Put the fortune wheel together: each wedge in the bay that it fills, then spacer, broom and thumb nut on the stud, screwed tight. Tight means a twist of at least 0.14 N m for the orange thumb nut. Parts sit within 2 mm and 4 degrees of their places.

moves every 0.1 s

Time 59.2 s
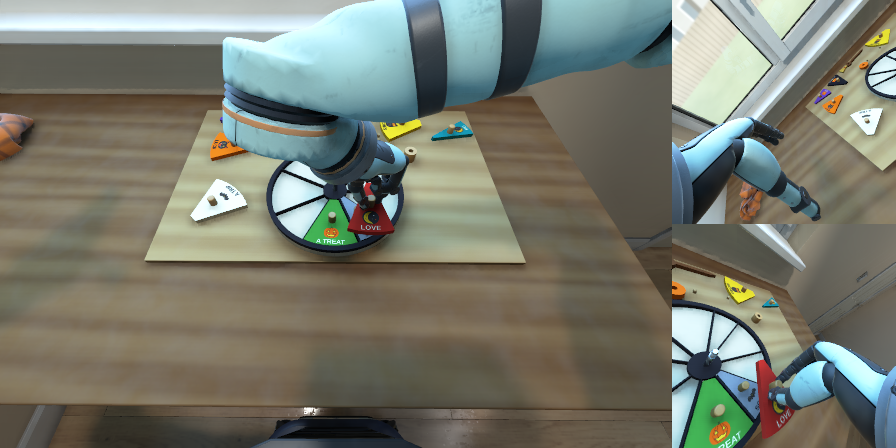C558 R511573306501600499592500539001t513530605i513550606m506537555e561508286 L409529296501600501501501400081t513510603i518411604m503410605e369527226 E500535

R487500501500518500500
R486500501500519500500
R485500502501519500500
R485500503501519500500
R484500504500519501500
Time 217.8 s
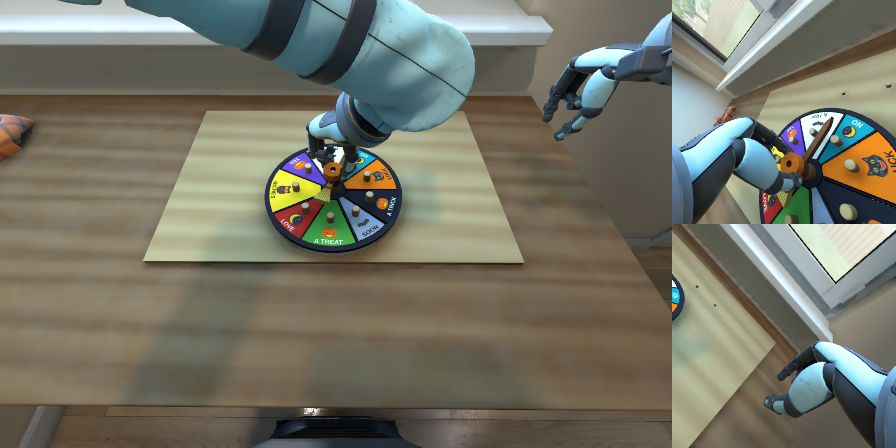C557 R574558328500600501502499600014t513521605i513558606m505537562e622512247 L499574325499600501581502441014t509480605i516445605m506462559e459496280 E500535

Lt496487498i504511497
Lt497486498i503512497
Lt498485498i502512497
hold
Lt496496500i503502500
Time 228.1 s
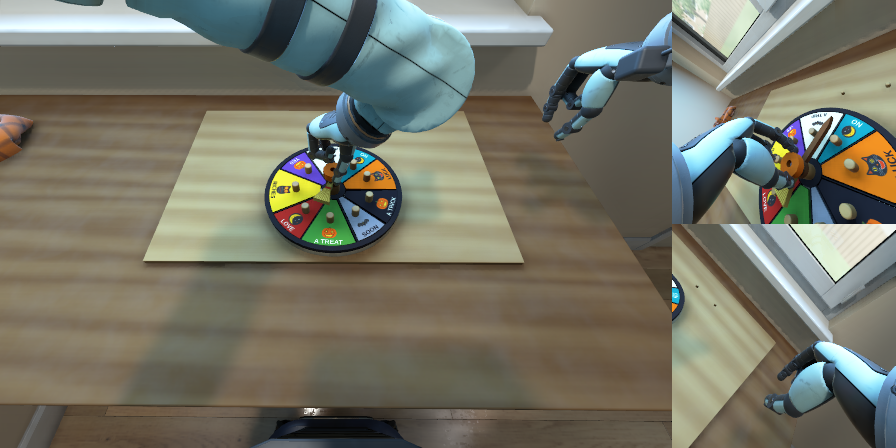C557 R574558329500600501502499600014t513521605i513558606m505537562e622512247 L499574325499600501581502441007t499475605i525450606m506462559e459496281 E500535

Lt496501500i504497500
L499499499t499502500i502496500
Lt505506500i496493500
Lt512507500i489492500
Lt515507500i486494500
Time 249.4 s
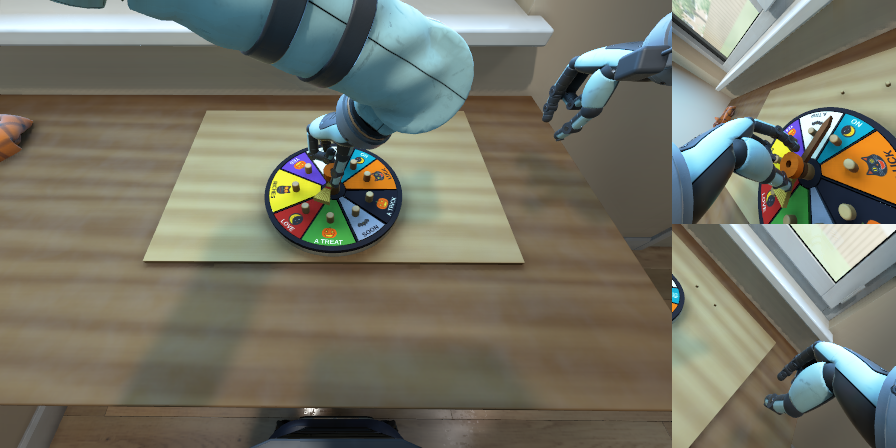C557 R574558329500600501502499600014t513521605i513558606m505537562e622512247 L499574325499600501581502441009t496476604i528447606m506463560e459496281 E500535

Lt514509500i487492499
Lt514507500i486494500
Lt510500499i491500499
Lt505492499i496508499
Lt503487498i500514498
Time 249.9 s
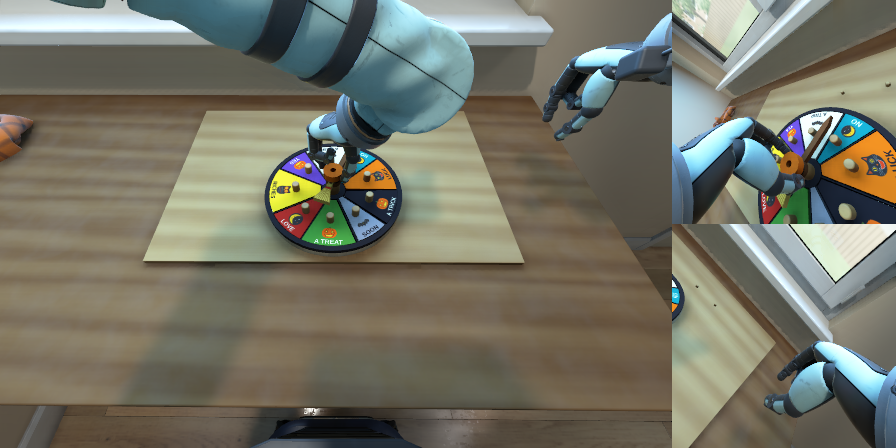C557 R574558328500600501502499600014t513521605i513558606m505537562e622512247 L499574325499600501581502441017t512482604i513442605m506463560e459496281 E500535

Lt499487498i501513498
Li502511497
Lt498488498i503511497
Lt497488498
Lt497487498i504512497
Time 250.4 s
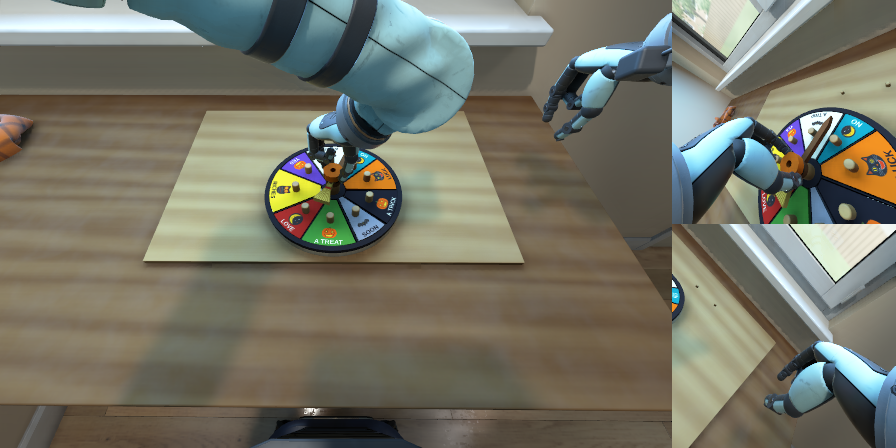C557 R574558328500600501502499600014t513521605i513558606m505537562e622512247 L499574325499600501581502441014t509480605i515445605m506463560e459496281 E500535

Lt497486498i504513497
Lt497485498i504513497
Lt498484498i502513496
Li500513496
Lt496496500i503502500
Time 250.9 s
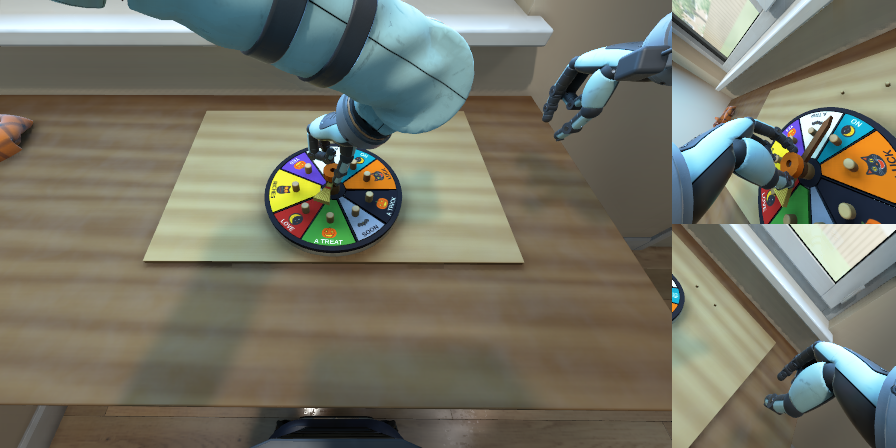C557 R574558329500600501502499600014t513521605i513558606m505537562e622512247 L499574325499600501581502441006t500475605i525450605m506463560e459496281 E500535

Lt496500500i504499500
Lt496501499i504497500
Lt499503500i502496500
Lt505506500i496493500
Lt511508500i489492500
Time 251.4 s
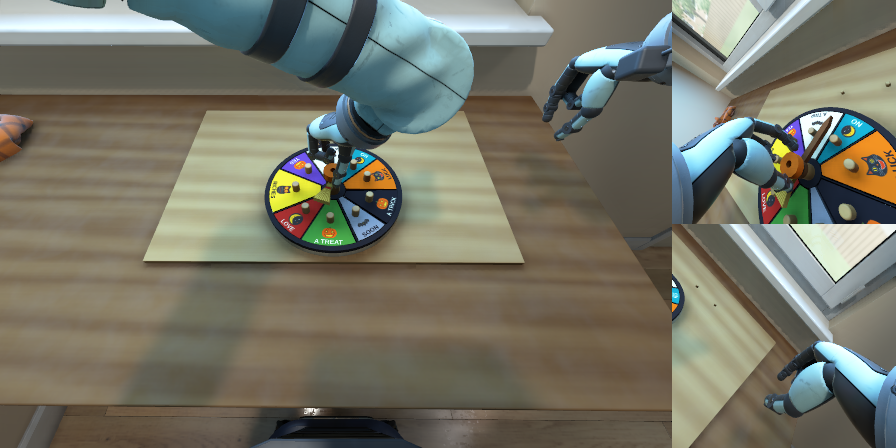C557 R574558328500600501502499600014t513521605i513558606m505537562e622512247 L499574325499600501581502441013t498479605i526444605m506463560e459496281 E500535

Lt515507500i486493500
Lt512503500i489498500
Lt507496499i494505499
Lt503489498i498512498
Lt502486498i501514498
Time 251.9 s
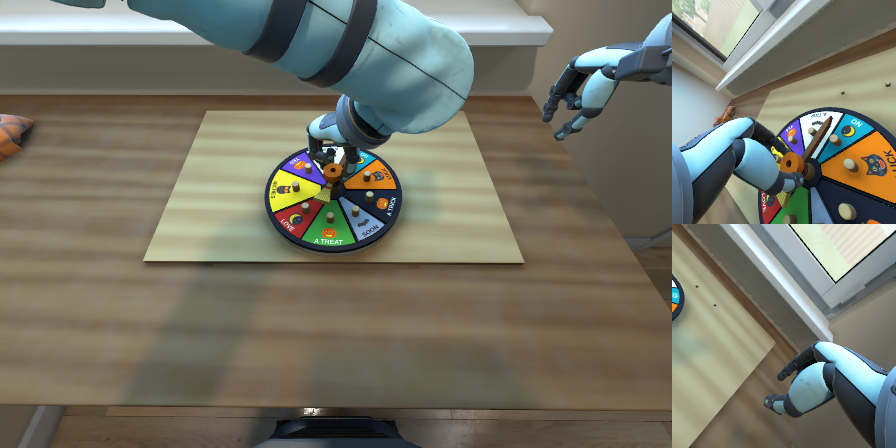C557 R574558328500600501502499600014t513521605i513558606m505537562e622512247 L499574325499600501581502441015t512480604i513444605m506463560e459496281 E500535

Lt499488498i502512498
Lt498489498
L499499499t497488498i503511497
Lt497487498i504512496
Lt496486498i504512496
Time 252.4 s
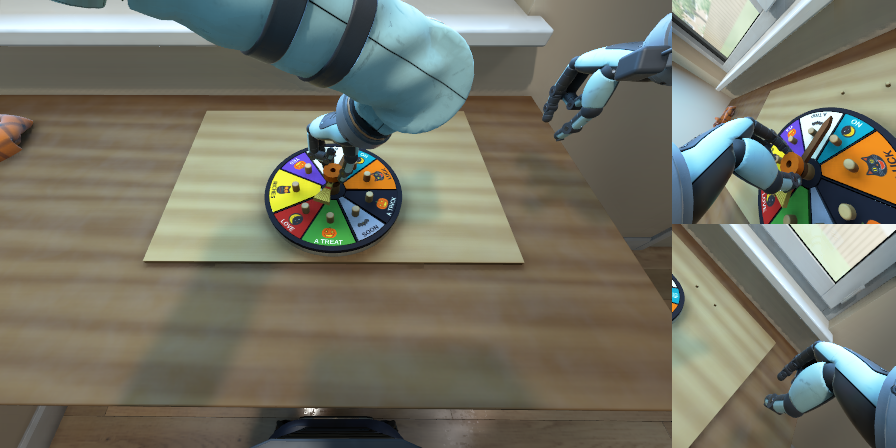C557 R574558329500600501502499600014t513521605i513558606m505537562e622512247 L499574325499600501581502441013t508480605i517446605m506463560e459496281 E500535

Lt497485498i503513496
Lt498485498i502513497
Lt500484498i501513497
hold
Lt496498500i503501500
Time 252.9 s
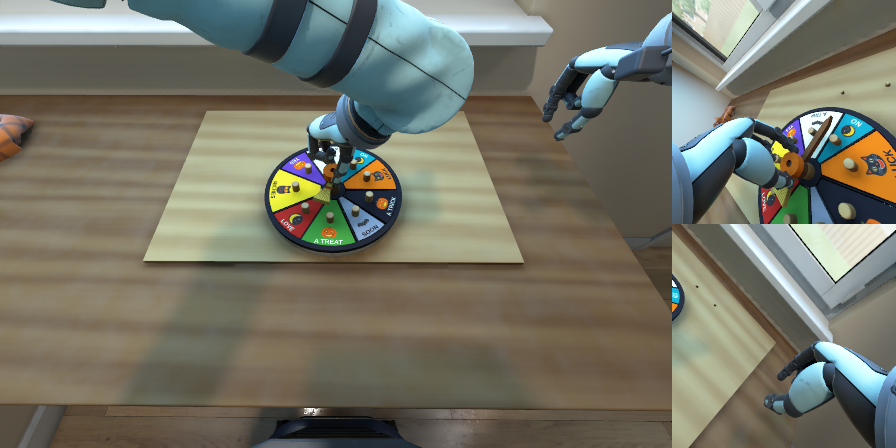C557 R574558329500600501502499600014t513521605i513558606m505537562e622512247 L499574325499600501581502441006t499475605i525450605m506463560e459496281 E500535

Lt496501500i504497500
Lt497503500
Lt502505500i499494500
Lt509508500i492492500
Lt514508500i486492500
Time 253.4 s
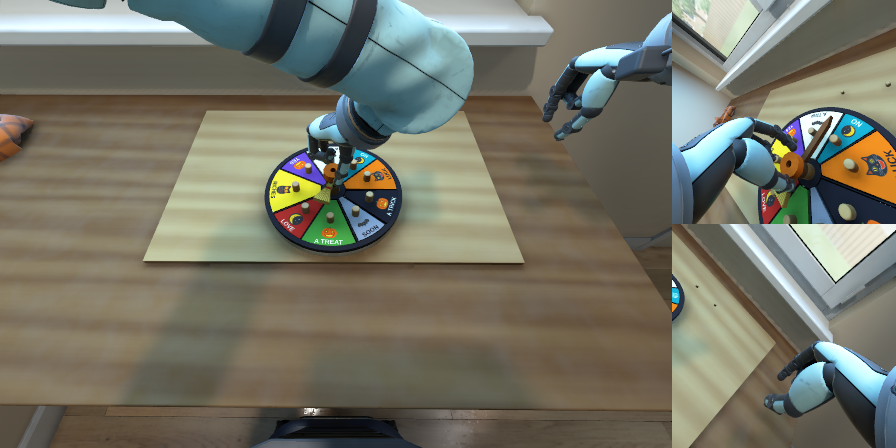C557 R574558328500600501502499600014t513521605i513558606m505537562e622512247 L499574325499600501581502441015t501481605i524443605m506463560e459496281 E500535

Lt514505500i487496500
Lt509499499i492502499
Lt504491498i497509498
Lt502486498i500513498
Lt498488498i501512498
Li502511498
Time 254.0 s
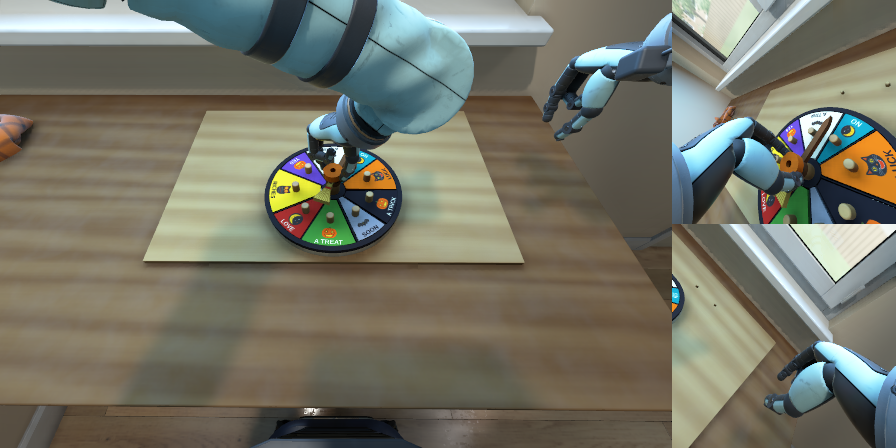C557 R574558328500600501502499600014t513521605i513558606m505537562e622512247 L499574325499600501581502441014t511480605i513444605m506463560e459496281 E500535

Lt498488498i503511497
Lt497488498i504512497
Lt496487498i504512497
Lt497485498i504513497
Lt498485498i503513496
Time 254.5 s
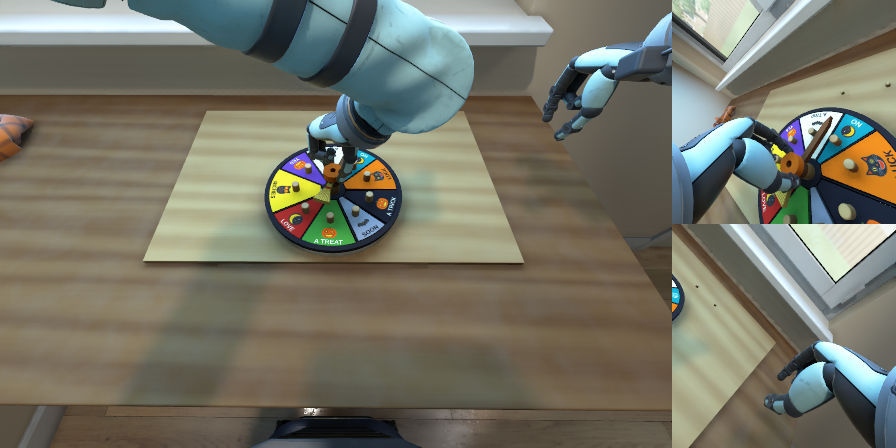C557 R574558329500600501502499600014t513521605i513558606m505537562e622512247 L499574325499600501581502441012t506479605i519446606m506463560e459496281 E500535

Lt499484498i502513496
Li500513496
Lt496497500i503502500
Lt496500500i504498501
Lt496502500i503496501
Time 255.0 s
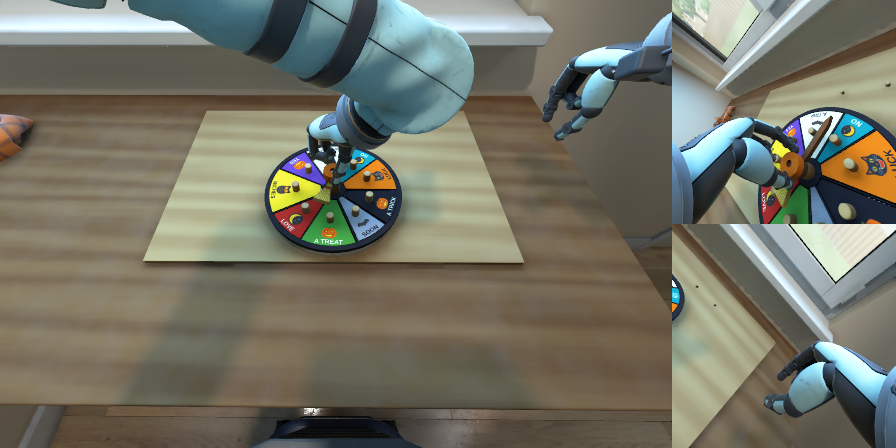C557 R574558329500600501502499600014t513521605i513558606m505537562e622512247 L499574325499600501581502441007t497476605i527450605m506463560e459496281 E500535

Lt500503500i501495500
Lt506507500i495493500
Lt512508500i488492499
Lt515507500i486494500
Lt511502499i489499499
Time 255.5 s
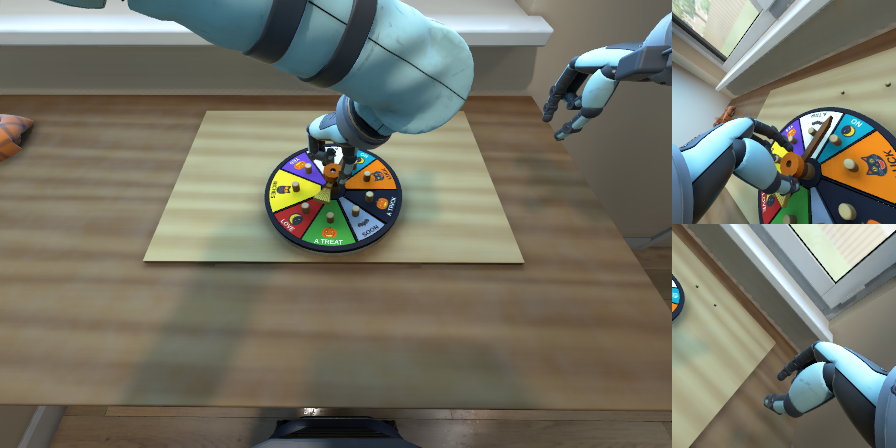C557 R574558328500600501502499600014t513521605i513558606m505537562e622512247 L499574325499600501581502441019t506483605i518440605m506463560e459496281 E500535

Lt506494499i495507499
Lt502488498i499513498
Lt501486498i501513498
Lt498488498i502511498
Li503511497
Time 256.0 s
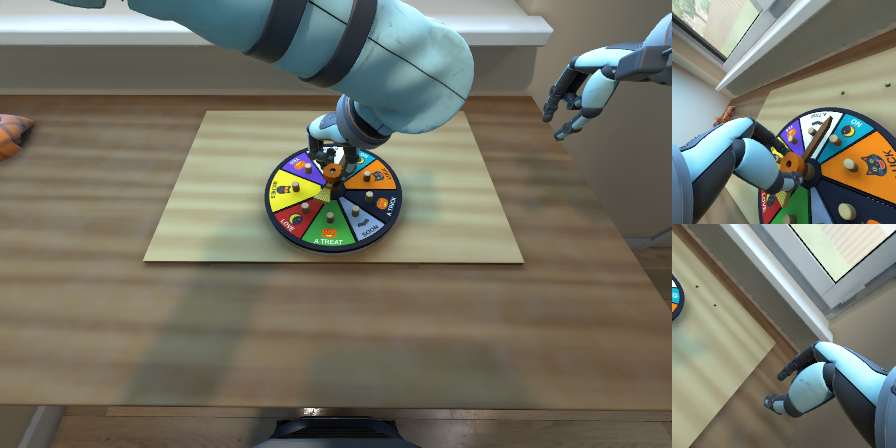C557 R574558328500600501502499600014t513521605i513558606m505537562e622512247 L499574325499600501581502441014t511480605i513444605m506463560e459496281 E500535

Lt497488498i504512497
Lt497487498i504512497
Lt497486498i504513497
Lt497485498i503513497
Lt498484498i502513496
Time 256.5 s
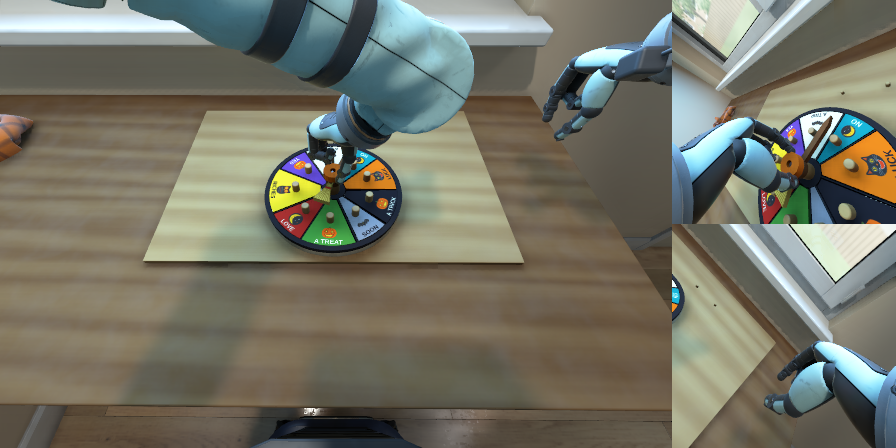C557 R574558329500600501502499600014t513521605i513558606m505537562e622512247 L499574325499600501581502441010t503478605i522447606m506463560e459496281 E500535

Li500513496
Lt502485498
Lt496499500i504500500
Lt495502500i504497501
Lt497503500i503496500
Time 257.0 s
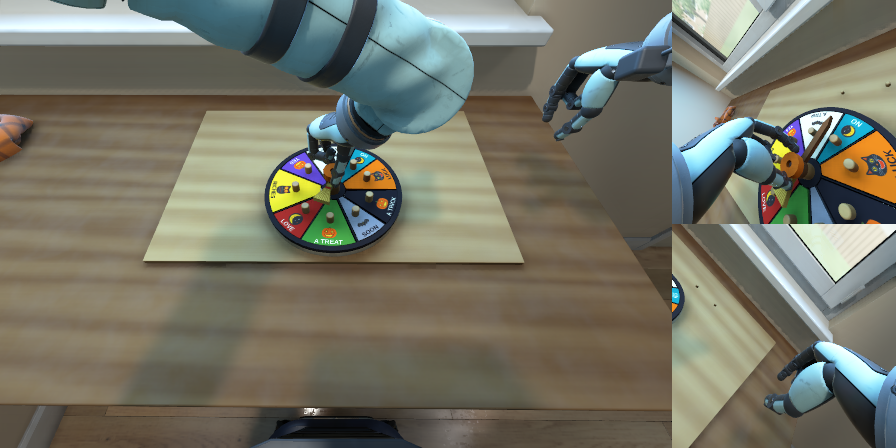C557 R574558329500600501502499600014t513521605i513558606m505537562e622512247 L499574325499600501581502441008t496476605i528449605m506463560e459496281 E500535

L499499499t504506500i498493500
Lt511508500i491492499
Lt515508500i486493500
Lt513504500i488497500
Lt508497499i493504499
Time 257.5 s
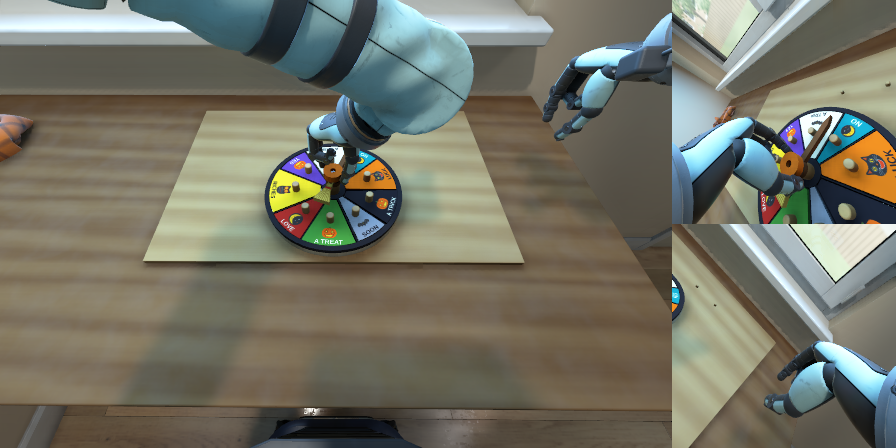C557 R574558328500600501502499600014t513521605i513558606m505537562e622512247 L499574325499600501581502441020t511484605i514440605m506463560e459496281 E500535

Lt504490498i498511498
Lt501486498i500514498
Lt498488498i501512498
Li502511498
Lt497488498i503511497
Lt497487498i504512497
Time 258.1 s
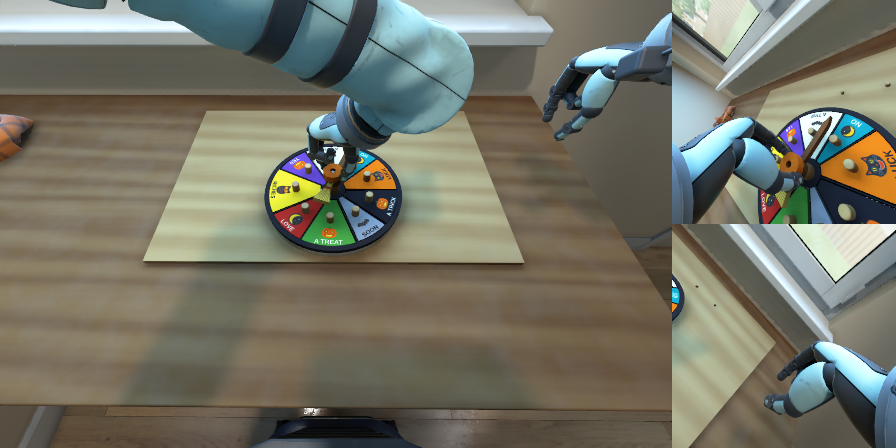C557 R574558328500600501502499600014t513521605i513558606m505537562e622512247 L499574325499600501581502441014t510480605i514445605m506463560e459496281 E500535

Lt496486498i504512497
Lt496485498i504513497
Lt497485498i503513497
Lt499484498i502514496
hold
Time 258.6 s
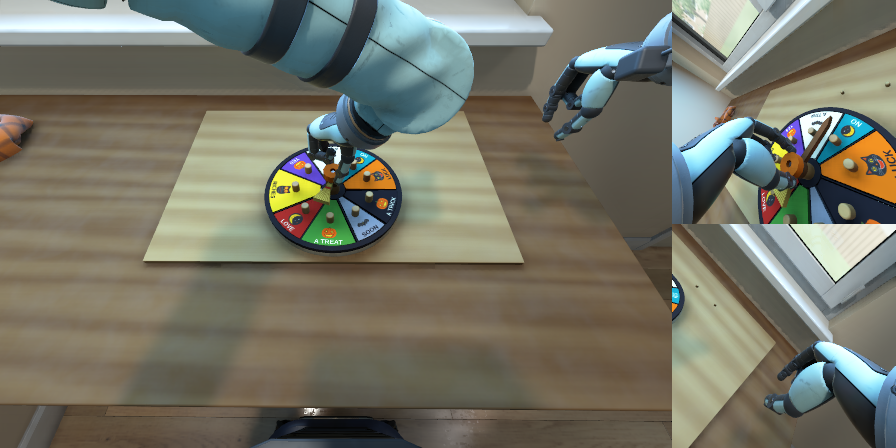C557 R574558329500600501502499600014t513521605i513558606m505537562e622512247 L499574325499600501581502441008t501476605i523448606m506463560e459496281 E500535

Lt497498500i504502500
Lt496501500i504498500
Lt496502500i503496500
Lt500504500i500494500
Lt507507500i493492500
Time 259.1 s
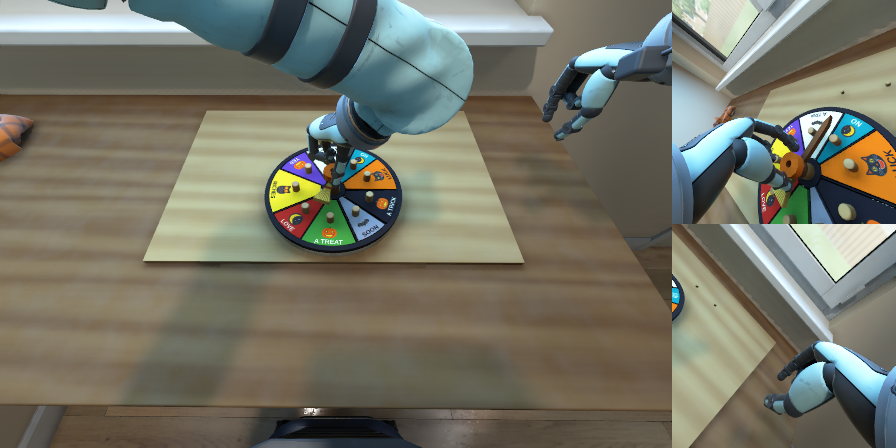C557 R574558329500600501502499600014t513521605i513558606m505537562e622512247 L499574325499600501581502441010t496477605i528447605m506463560e459496281 E500535

Lt514508500i488493500
Lt514506500i486495500
Lt510500499i491501499
Lt505493499i496508499
Lt503487498i500513498
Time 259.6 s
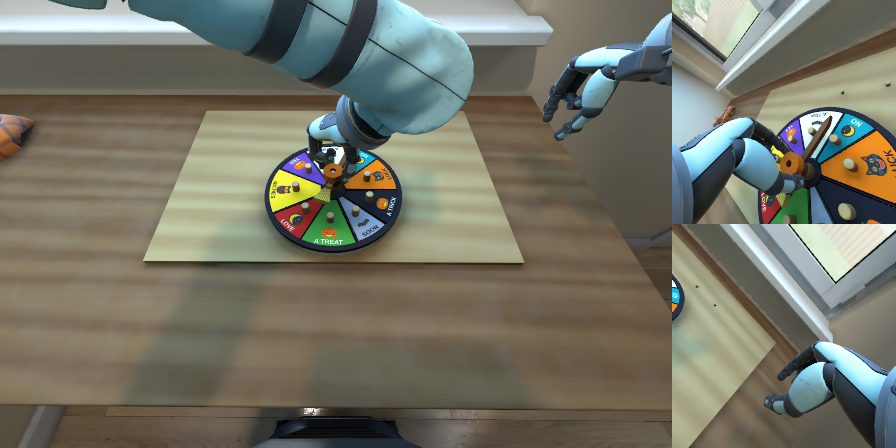C557 R574558328500600501502499600014t513521605i513558606m505537562e622512247 L499574325499600501581502441017t512482605i513442605m506463560e459496281 E500535

Lt499487498i501513498
Li502511497
Lt498488498i503511497
Lt497488498
Lt497487498i504512497
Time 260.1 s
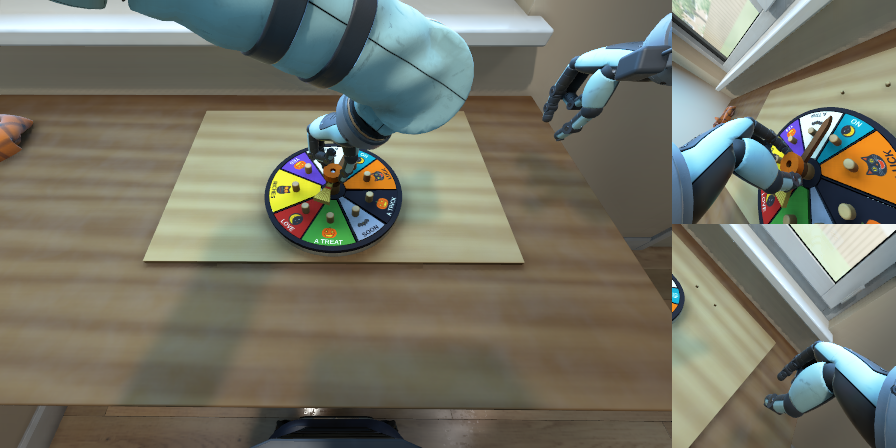C557 R574558328500600501502499600014t513521605i513558606m505537562e622512247 L499574325499600501581502441013t509480605i516445605m506463560e459496281 E500535

Lt497486498i504513497
Lt497485498
Lt499484498i502513496
Li500513496
Lt496496500i504503500
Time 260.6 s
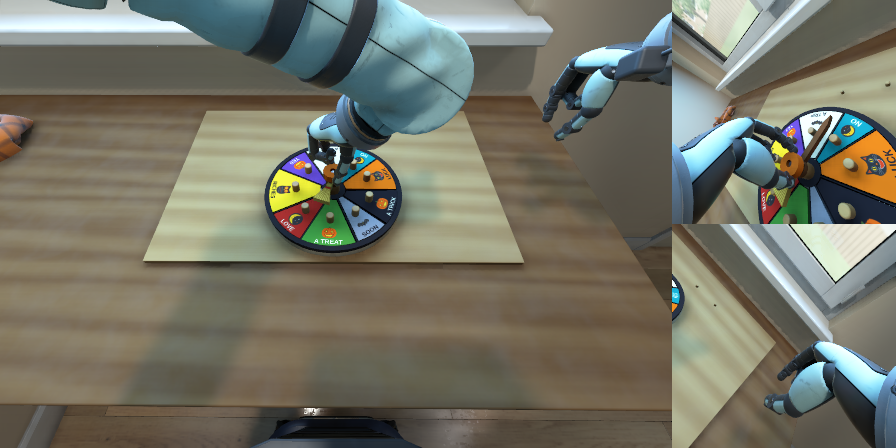C557 R574558329500600501502499600014t513521605i513558606m505537562e622512247 L499574325499600501581502441007t500475605i525450605m506463560e459496281 E500535

Lt496499500i504499500
Lt495501499i503497500
Lt499503500i502496500
Lt505506500i496493500
Lt512508500i490492500
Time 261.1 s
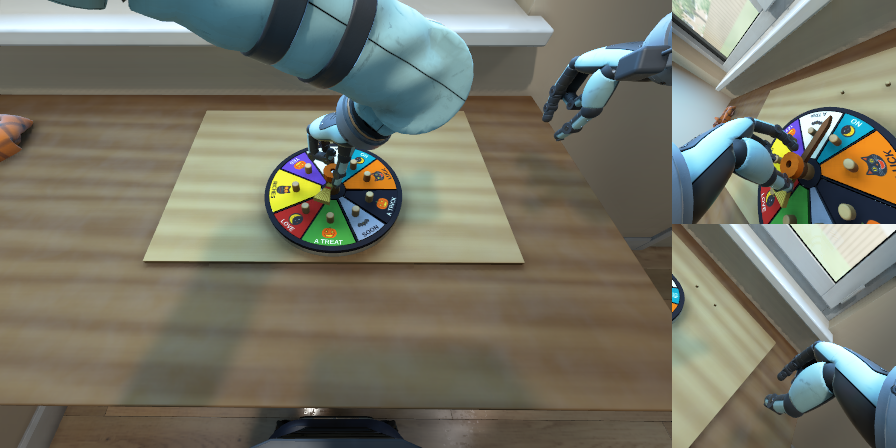C557 R574558328500600501502499600014t513521605i513558606m505537562e622512247 L499574325499600501581502441013t499479605i526444605m506463560e459496281 E500535

Lt515507500i486493500
Lt512503500i489498500
Lt507496499i494505499
Lt503489498i498512498
Lt501486497i500514497
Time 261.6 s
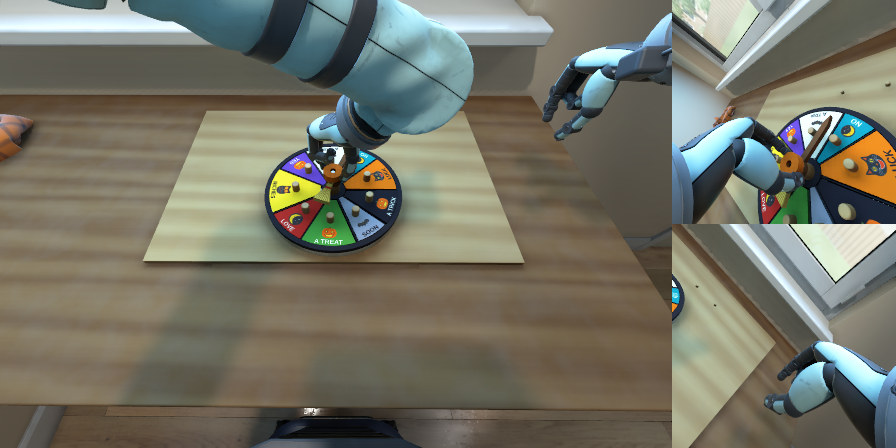C557 R574558328500600501502499600014t513521605i513558606m505537562e622512247 L499574325499600501581502441015t512480604i513444605m506463560e459496281 E500535

Lt498488498i501512498
Li503511497
Lt497488498
Lt497487498i504512497
Lt496486498i504512497
Lt497485498i504513497
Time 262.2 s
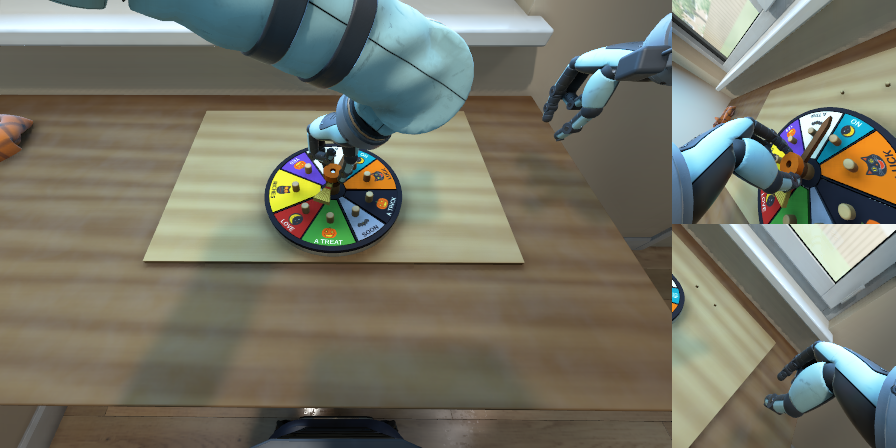C557 R574558328500600501502499600014t513521605i513558606m505537562e622512247 L499574325499600501581502441013t507479605i518445605m506463560e459496281 E500535

Lt498484498i503513497
Lt500484498i501513496
Li499513496
Lt496498500i503501500
Lt495501500i504497501
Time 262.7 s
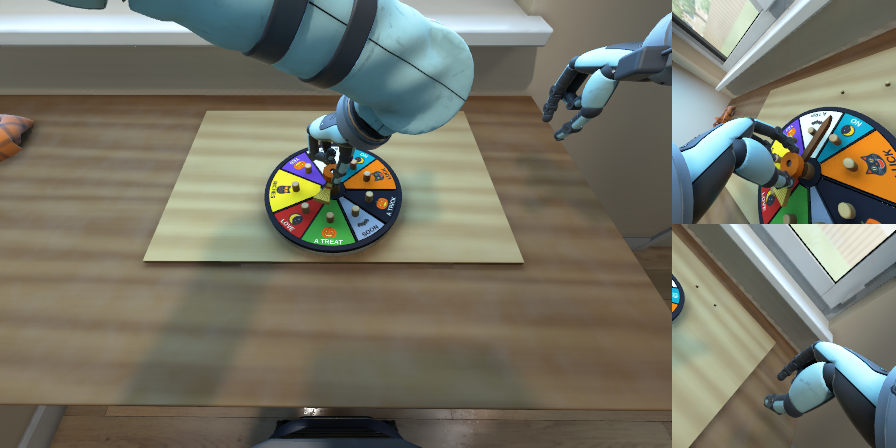C557 R574558329500600501502499600014t513521605i513558606m505537562e622512247 L499574325499600501581502441006t499475605i526451605m506463560e459496281 E500535

Lt497503500i503496500
L499499499t502505500i499493500
Lt509508500i492492500
Lt514508500i486492500
Lt514505500i487496500
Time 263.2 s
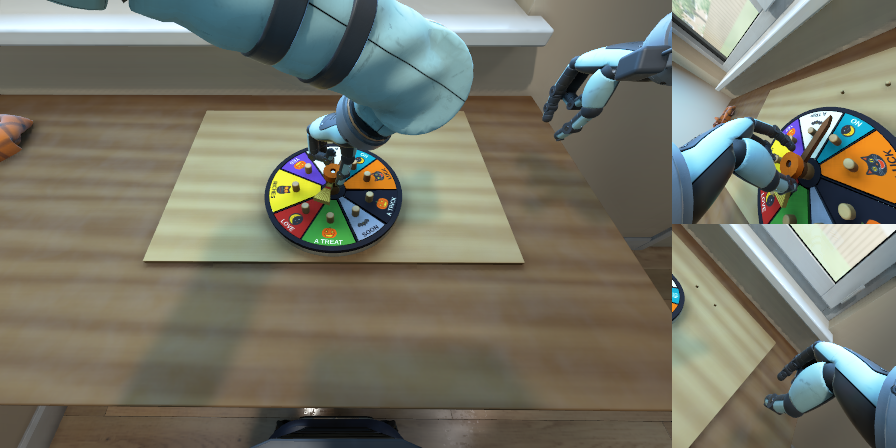C557 R574558328500600501502499600014t513521605i513558606m505537562e622512247 L499574325499600501581502441018t504482605i521441606m506463560e459496281 E500535

Lt509499499i492502499
Lt505491498i497509498
Lt502486498i500514498
Lt498488498i501512498
hold
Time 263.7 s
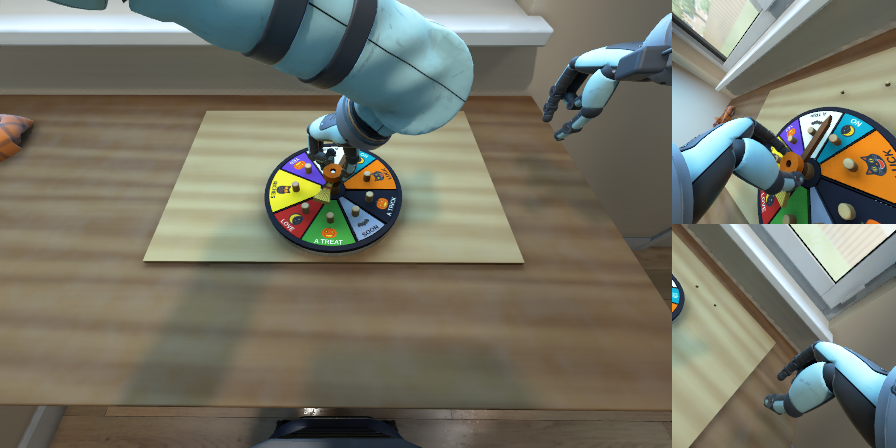C557 R574558328500600501502499600014t513521605i513558606m505537562e622512247 L499574325499600501581502441014t512480605i513444605m506463560e459496281 E500535

Lt498488498i503511497
Lt497488498i504512497
Lt496487498i504512497
Lt496486498i504513497
Lt497485498i503513496
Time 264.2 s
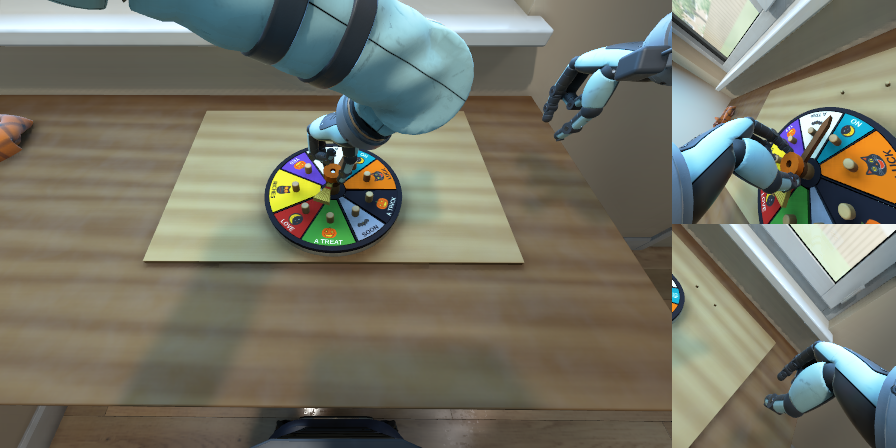C557 R574558329500600501502499600014t513521605i513558606m505537562e622512247 L499574325499600501581502441012t506479605i519446606m506463560e459496281 E500535

Lt499484498i502513496
Li500513496
Lt496497500i503502500
Lt496500500i504499501
Lt495502500i503497501
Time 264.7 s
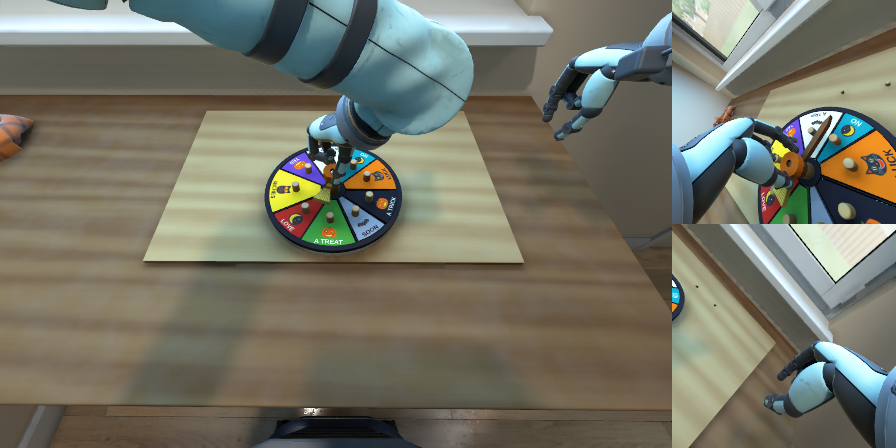C557 R574558329500600501502499600014t513521605i513558606m505537562e622512247 L499574325499600501581502441007t497475605i527450605m506463560e459496281 E500535

Lt500504500i501495500
Lt506507500i494493499
Lt513508500i488492499
Lt515507500i486494500
Lt511502499i490499500
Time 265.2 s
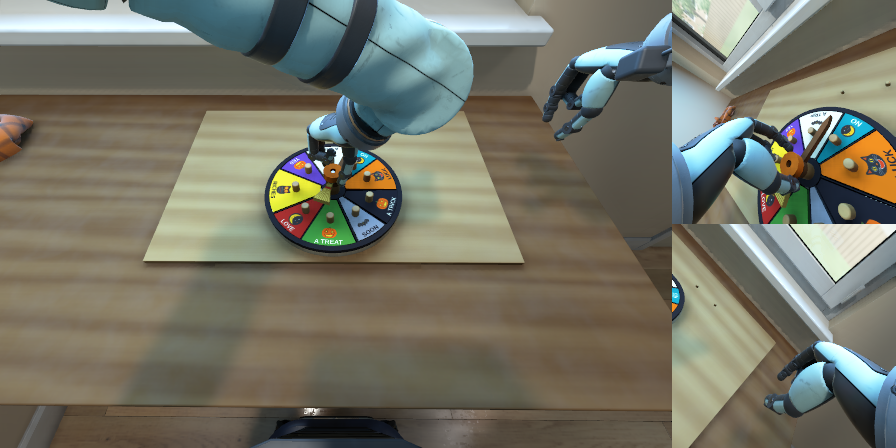C557 R574558328500600501502499600014t513521605i513558606m505537562e622512247 L499574325499600501581502441019t507483605i518440605m506463560e459496281 E500535

Lt506494499i495506499
Lt502487498i499513498
Lt502486498i501513498
Lt498488498i502512498
Li503511497
